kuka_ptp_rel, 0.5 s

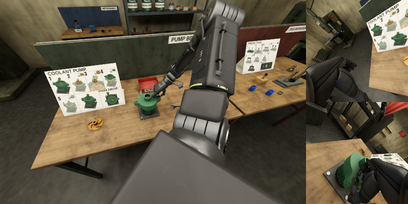R joints -21 125 -44 100 29 46 33, 341 -484 119, 13 1 -99, 52 85 7, 17, tips 14 17 90, 14 58 92, 5 37 57, -8 33 52, -18 33 46. L joints 104 37 -90 105 68 -81 69, 559 102 305, 0 0 -100, -100 0 0, 81, tips 13 10 103, 18 -89 104, 3 -90 105, -11 -90 102, -24 -88 86. Torso joints 750. Base. Head -56 48. Camera 98 -67 599, 38 -56 -74, -83 -56 0

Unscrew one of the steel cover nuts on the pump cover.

R: PTP_REL {A1 31.10, A2 -5.26, A3 -16.50, A4 14.73, A5 34.71, A6 -33.95, A7 -9.03}
R: GRIP(14.4)
R: SET_thumb({thumb_x 0.4, thumb_y 4.1, thumb_z -0.1})
R: SET_middle({middle_x 0.0, middle_y -0.5, middle_z 3.6})
R: SET_ring({ring_x 0.1, ring_y 0.0, ring_z 1.0})
R: SET_little({little_x -0.2, little_y 0.0, little_z 1.0})
L: PTP_REL {A1 0.03, A2 -0.09, A3 0.01, A4 -0.05, A5 0.02, A6 -0.05, A7 0.01}
